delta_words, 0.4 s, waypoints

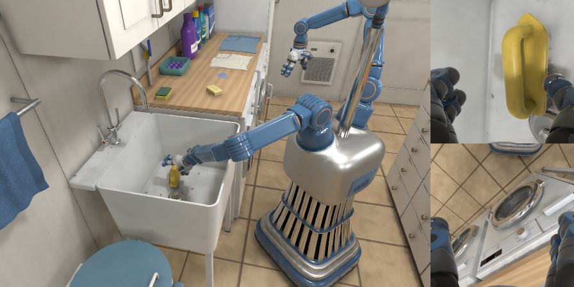R 417 609 1438, 0 100 0, -85 0 -53, 115, tips 0 -72 116, 15 70 117, -15 70 117. L -221 992 1100, -62 69 36, 74 67 -3, 89, tips 0 57 116, 15 -55 117, -15 -55 117. Camera 1650, -1 61 80, 100 1 0

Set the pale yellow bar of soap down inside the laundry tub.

R right 0 L right 38 up 147 away 16 tipnear 4 ccw 7 tipright 7 close 2t500499500i500501500m500501500
